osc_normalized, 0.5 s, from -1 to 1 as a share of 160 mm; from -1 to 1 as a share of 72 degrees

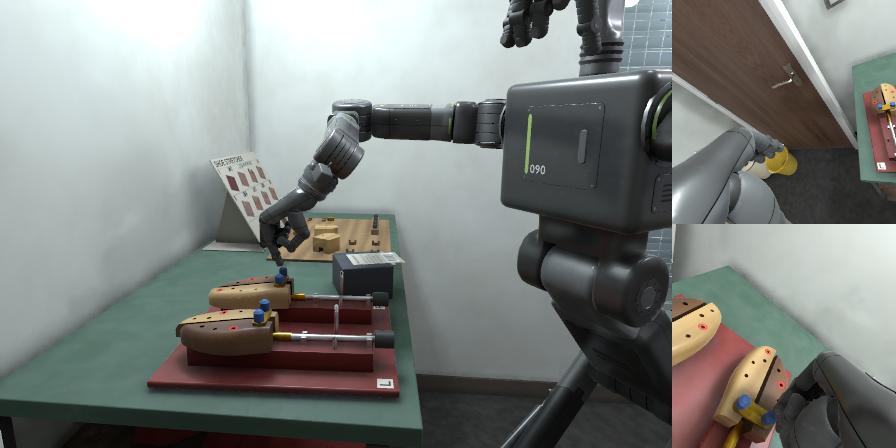R 527 -197 118, 1 0 -100, 89 -45 1, 0, tips 21 44 80, 17 48 124, 6 44 75, -10 40 67, -22 39 59. L 358 224 445, 0 0 -100, -100 -10 0, 96, tips 15 12 123, 21 -106 124, 4 -106 125, -13 -107 122, -28 -104 102. Base. Camera 736 569 361, -38 -90 -22, -92 39 0

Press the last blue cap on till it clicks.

[-0.023, 0.004, -0.043, -0.004, 0.011, 0.000, 1.00, 0.000, 0.000, 0.000, -0.002, 0.013, 0.000, 0.000, 0.000, 0.000, 0.000, 0.000, 0.000, 0.000, 0.000, 0.000, -0.003, 0.001, 0.001, 0.000, 0.000, 0.000, -1.00, 0.000, 0.000, 0.000, 0.000, 0.000, 0.000, 0.000, 0.000, 0.000, 0.000, 0.000, 0.000, 0.000, 0.000, 0.000, 0.000, 0.000, 0.000]
